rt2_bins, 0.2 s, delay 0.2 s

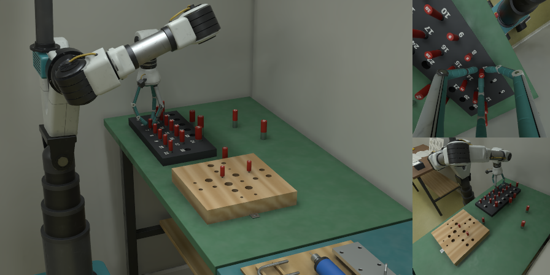R 353 98 919, 0 0 -100, -39 92 0, 21, tips 0 -17 199, 14 9 199, -15 8 199. Base. Camera -356 -1986 1819, 37 84 -40, 91 -41 0

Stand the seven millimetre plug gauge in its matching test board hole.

0 127 128 127 128 128 128 236 128 128 128 128 128 128 128 128 128 128 128 128
